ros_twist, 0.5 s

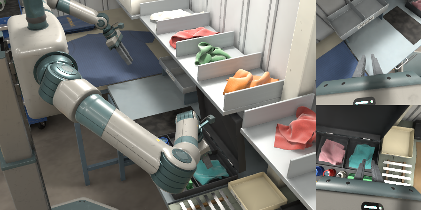R 563 -289 109, 37 6 -93, 2 -100 -5, 22. L 499 517 161, 43 -25 -86, -50 -87 0, 22. Base. Camera 7 -1286 1191, 28 77 -58, 94 -35 -2

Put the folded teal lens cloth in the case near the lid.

right_twist: {linear: {x: 0.018, y: 0.053, z: -0.010}, angular: {x: -0.02, y: 0.01, z: -0.01}}
right_gripper: {position: 0.066}
left_twist: {linear: {x: 0.000, y: 0.000, z: 0.000}, angular: {x: 0.00, y: 0.00, z: 0.00}}
left_gripper: {position: 0.022}
cmd_vel: {linear: {x: 0.000, y: 0.000}, angular: {z: 0.000}}
